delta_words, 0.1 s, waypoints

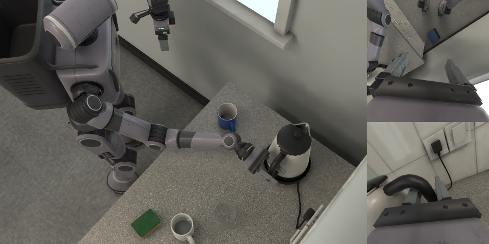R 235 1595 548, 76 1 -65, -63 26 -73, 36. L -152 1383 1004, 0 100 0, -7 0 100, 94. Camera 1756, -5 90 43, 100 6 0

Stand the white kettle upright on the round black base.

R left 1 down 2 away 1 tipaway 2 tipright 1 close 36 L left 2 away 1 tipaway 0
